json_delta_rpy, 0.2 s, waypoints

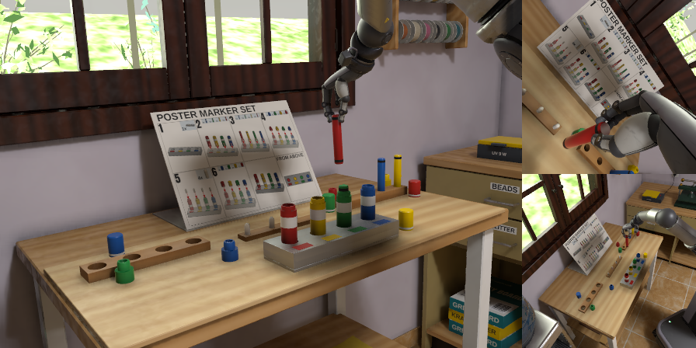R 292 -565 250, 0 0 -100, 61 -79 0, 11, tips 12 26 105, 21 49 106, 6 50 105, -8 36 47. Base. Camera 444 533 365, 2 -98 -21, -100 -1 -4

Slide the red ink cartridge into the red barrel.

{"arm": {"position": {"x": 27.3, "y": 44.9, "z": 0.1}, "rotation": {"roll": 0.3, "pitch": 0.1, "yaw": 3.0}, "grip": 0.00, "thumb": {"thumb_x": 3.5, "thumb_y": 17.7, "thumb_z": -6.0}, "index": {"index_x": -2.8, "index_y": -10.6, "index_z": -4.0}, "middle": {"middle_x": -0.5, "middle_y": -6.3, "middle_z": -2.8}, "ring": {"ring_x": 0.0, "ring_y": -0.7, "ring_z": -0.2}}, "base": {"forward": 0.1, "left": 0.1, "turn_left": 0.0}}
